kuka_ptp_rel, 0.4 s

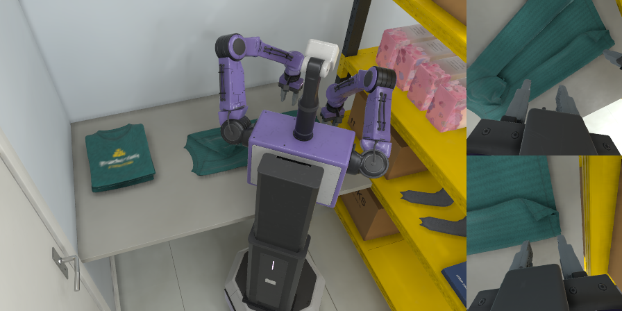R joints 132 -7 24 96 -10 -46 15, 490 -63 97, 0 0 -100, 58 -82 0, 43. L joints 152 18 31 111 -16 -67 49, 452 134 242, 0 0 -100, -21 -98 0, 44. Torso joints 760. Base. Camera -934 -112 1423, 62 23 -75, 34 -94 0

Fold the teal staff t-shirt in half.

R: PTP_REL {A1 -0.90, A2 -2.51, A3 2.29, A4 -2.30, A5 -0.34, A6 -1.37, A7 0.80}
L: PTP_REL {A1 0.30, A2 0.41, A3 -0.30, A4 0.42, A5 -0.21, A6 0.04, A7 -0.15}
SET_base({forward 6.1, left -0.1, turn_left -2.77})
